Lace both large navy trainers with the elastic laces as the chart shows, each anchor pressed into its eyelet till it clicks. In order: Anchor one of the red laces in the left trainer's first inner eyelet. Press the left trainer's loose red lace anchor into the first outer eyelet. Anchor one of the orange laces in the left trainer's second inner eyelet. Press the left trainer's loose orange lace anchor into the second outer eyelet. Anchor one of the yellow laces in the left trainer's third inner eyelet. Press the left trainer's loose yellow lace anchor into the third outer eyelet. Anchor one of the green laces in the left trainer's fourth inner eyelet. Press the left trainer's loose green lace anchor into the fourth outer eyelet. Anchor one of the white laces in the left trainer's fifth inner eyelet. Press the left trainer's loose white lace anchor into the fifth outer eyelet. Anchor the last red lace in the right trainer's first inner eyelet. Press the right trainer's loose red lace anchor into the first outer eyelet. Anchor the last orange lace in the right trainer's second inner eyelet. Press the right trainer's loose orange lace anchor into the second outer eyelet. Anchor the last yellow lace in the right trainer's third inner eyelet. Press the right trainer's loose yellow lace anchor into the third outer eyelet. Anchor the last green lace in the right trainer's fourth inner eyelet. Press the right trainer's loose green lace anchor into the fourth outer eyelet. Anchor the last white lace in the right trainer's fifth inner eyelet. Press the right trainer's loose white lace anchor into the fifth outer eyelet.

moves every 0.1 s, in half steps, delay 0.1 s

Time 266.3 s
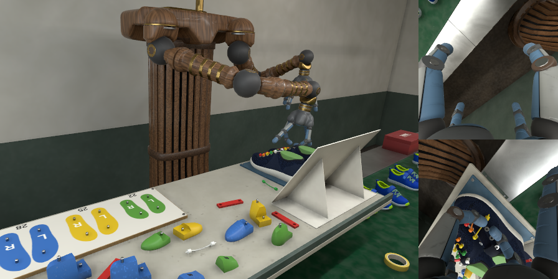C518 R606617604480598494559507420013t500484663i644500660m500516663r354500658e536537549 L639585703500600500421500438196t500610679i610500679m500390679r390500679e580556778

R492510502503500501500
R492508502503500501500
R494508501
R496510500
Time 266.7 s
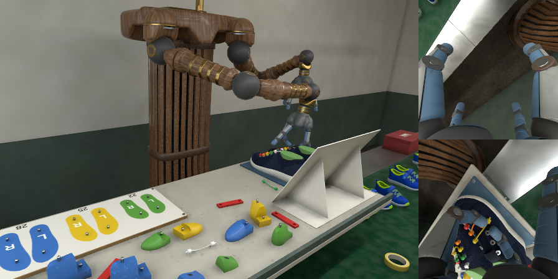C518 R605619605479598496560509420013t500484663i644500660m500516663r354500658e535539548 L639585703500600500421500438196t500610679i610500679m500390679r390500679e580556778

R496510500
R496508500
R495506499
R495502499500500500500
